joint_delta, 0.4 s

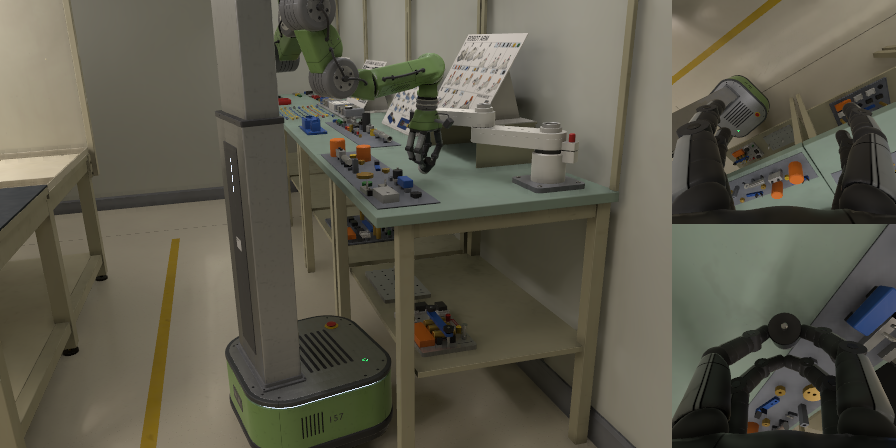R joints -9 -35 45 86 144 120 -51, 343 -134 841, -3 8 -100, -94 -34 0, 27, tips 19 -20 147, 18 23 147, -18 5 141, -18 -6 141. L joints 100 -28 68 76 112 157 -121, 21 539 989, 0 0 -100, 68 73 0, 126, tips 18 74 147, 18 -74 147, -18 -74 147, -18 74 147. Torso joints 807. Base. Camera -547 -1557 1196, 38 88 -30, 91 -41 -4

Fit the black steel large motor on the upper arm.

R454493502510454496543485t500521492i500469487m500488494r500511495 B500500500
